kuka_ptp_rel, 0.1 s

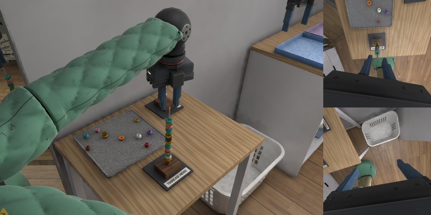R joints -9 123 27 112 -54 91 -147, 594 -441 363, 0 0 -100, 0 -100 0, 110. L joints 114 48 -88 123 114 -97 65, 576 144 275, 0 0 -100, -21 -98 0, 29. Torso joints 479. Base. Camera 106 528 712, 64 -49 -60, -60 -80 1

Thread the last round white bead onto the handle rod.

L: PTP_REL {A1 0.00, A2 -0.56, A3 0.15, A4 -1.65, A5 -0.06, A6 -0.58, A7 -0.95}
